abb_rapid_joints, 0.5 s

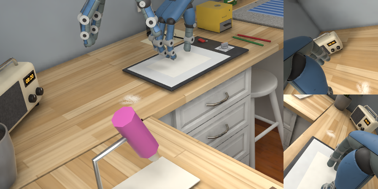R joints 130 48 23 111 -68 -12 -9, 650 -298 830, -1 1 -100, 70 71 0, 56, tips 27 34 198, 37 116 200, 7 116 200, -22 117 194. L joints 129 8 49 89 91 49 -100, 795 -3 1014, 0 0 -100, -100 0 0, 154, tips 27 17 196, 37 -167 198, 7 -168 200, -22 -169 194. Torso joints 209. Camera 619 1021 1368, 13 -87 -47, -99 -8 -11
T_ROB_R: MoveAbsJ [129.8,47.9,23.3,111.5,-67.9,-12.2,-8.6], vmax, fine, tool0;
T_ROB_R: g_MoveTo 55.9;
T_ROB_R: Set_thumb [26.7,33.9,198.3];
T_ROB_R: Set_index [36.6,115.7,200.1];
T_ROB_R: Set_middle [7.3,115.7,199.8];
T_ROB_R: Set_ring [-21.7,116.9,193.7];
T_ROB_L: MoveAbsJ [129.0,8.3,48.7,89.3,91.4,48.7,-99.7], vmax, fine, tool0;
T_ROB_L: g_MoveTo 153.6;
T_ROB_L: Set_thumb [26.5,17.4,196.4];
T_ROB_L: Set_index [37.1,-167.2,198.4];
T_ROB_L: Set_middle [7.0,-167.8,199.5];
T_ROB_L: Set_ring [-22.0,-168.6,193.6];
Set_torso [208.8];

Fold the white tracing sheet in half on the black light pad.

T_ROB_R: MoveAbsJ [129.9,46.8,21.4,111.6,-68.9,-10.2,-7.8], vmax, fine, tool0;
T_ROB_R: g_MoveTo 56.3;
T_ROB_R: Set_thumb [26.9,33.4,198.4];
T_ROB_R: Set_index [36.6,116.0,200.2];
T_ROB_R: Set_middle [7.3,115.1,199.4];
T_ROB_R: Set_ring [-21.7,116.8,193.7];
T_ROB_L: Set_index [37.1,-167.1,198.5];
